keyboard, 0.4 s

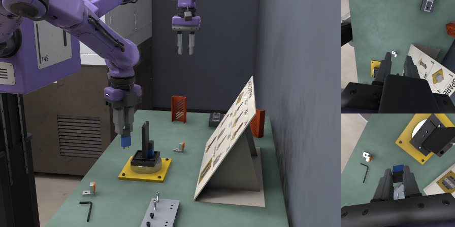R -133 416 1134, 0 100 0, 78 0 63, 23. L 56 261 1529, -1 100 0, 99 1 -16, 28. Base. Camera 593, 0 31 95, 100 0 0

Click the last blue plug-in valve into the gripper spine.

R> d4 f8 w60 q27 x23
